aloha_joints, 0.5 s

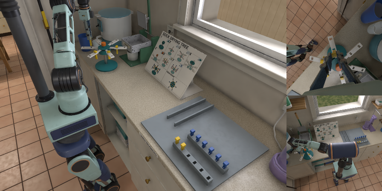R joints -70 44 -14 56 10 81 91, 310 558 241, 0 0 -100, 53 85 0, 19. Torso joints 431. Base. Camera -54 -780 793, 40 67 -63, 86 -51 0
[-1.220, 0.770, -0.238, 0.969, 0.170, 1.416, 1.583, 0.14, 0.431, 0.000, 0.000, 0.000]

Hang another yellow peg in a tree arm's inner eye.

[-1.223, 0.767, -0.236, 0.996, 0.168, 1.393, 1.574, 0.00, 0.431, 0.000, 0.000, 0.000]
